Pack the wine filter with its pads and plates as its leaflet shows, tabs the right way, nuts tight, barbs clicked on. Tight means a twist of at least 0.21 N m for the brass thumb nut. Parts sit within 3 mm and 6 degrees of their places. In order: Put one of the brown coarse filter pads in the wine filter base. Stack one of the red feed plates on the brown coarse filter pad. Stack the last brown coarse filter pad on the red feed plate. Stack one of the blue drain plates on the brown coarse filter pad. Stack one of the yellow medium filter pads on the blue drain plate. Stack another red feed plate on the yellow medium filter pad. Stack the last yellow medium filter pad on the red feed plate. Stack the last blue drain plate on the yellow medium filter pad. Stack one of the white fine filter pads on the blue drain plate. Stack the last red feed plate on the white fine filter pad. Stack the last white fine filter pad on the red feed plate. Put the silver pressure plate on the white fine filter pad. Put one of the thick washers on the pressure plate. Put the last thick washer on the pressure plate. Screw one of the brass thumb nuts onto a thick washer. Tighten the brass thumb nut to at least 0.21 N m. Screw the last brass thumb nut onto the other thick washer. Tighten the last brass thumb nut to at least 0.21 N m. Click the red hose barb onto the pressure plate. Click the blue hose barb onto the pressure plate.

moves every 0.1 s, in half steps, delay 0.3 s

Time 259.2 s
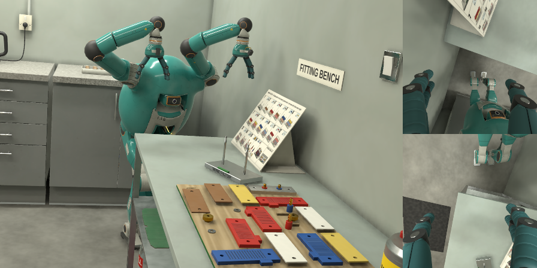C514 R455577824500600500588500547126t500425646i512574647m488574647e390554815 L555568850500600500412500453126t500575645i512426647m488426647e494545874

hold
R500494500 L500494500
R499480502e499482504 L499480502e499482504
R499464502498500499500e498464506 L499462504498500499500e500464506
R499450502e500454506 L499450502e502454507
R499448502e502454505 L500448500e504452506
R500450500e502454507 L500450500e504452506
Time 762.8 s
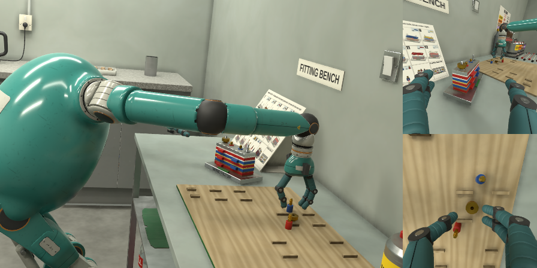C514 R583628597500600500596500527044t500469646i512530647m488530647e514564568 L510612722584509446446500416126t500575645i512426647m488426647e394594784

R500502500
R502506501
R502510501502498501500
R502512501
R502512501
R504512501
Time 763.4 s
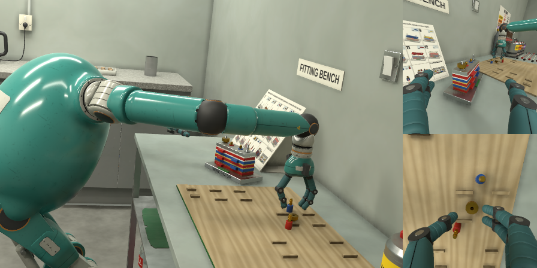C514 R583629597501600500596500527044t500469646i512530647m488530647e514564568 L510612722584509446446500416126t500575645i512426647m488426647e394594784

R504512501
R502512501
R501510498
R500510500
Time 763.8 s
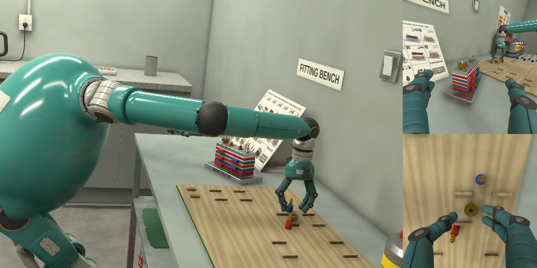C514 R583631597500600501596500528044t500469646i512530647m488530647e514566569 L510612722584509446446500416126t500575645i512426647m488426647e394594784

R502512501
R500512500
R500510500
R499510502
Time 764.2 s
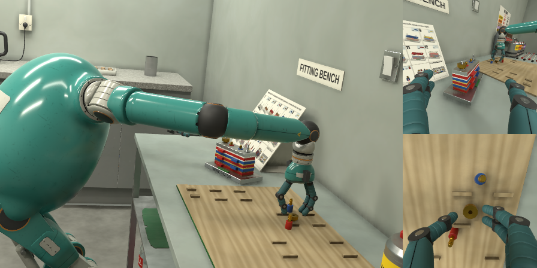C514 R584633597500600500596500528044t500469646i512530647m488530647e515567569 L510612722584509446446500416126t500575645i512426647m488426647e394594784

R499512502
R500512500
hold
hold
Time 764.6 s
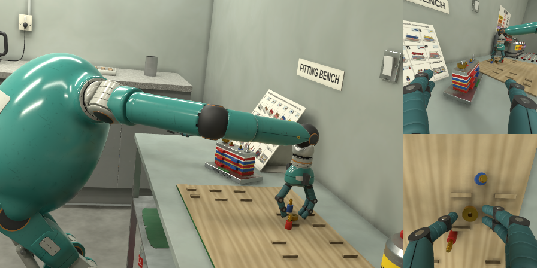C514 R584636597500600500596500528044t500469646i512530647m488530647e515568569 L510612722584509446446500416126t500575645i512426647m488426647e394594784

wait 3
Rt500506500i500493500m500493500
Rt500512500i500487500m500487500
Rt500512500i500487500m500487500
Rt500502499i500498499m500498499
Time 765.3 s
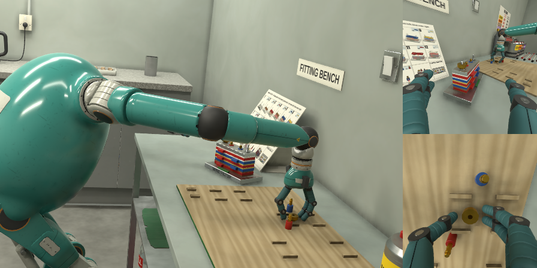C514 R584637597500600500596500528044t500469646i512530647m488530647e515568569 L510612722584509446446500416126t500575645i512426647m488426647e394594784

Rt500504498i500497498m500497498
Rt500508497i500495498m500494498
Rt500510497i500493498m500493498
hold
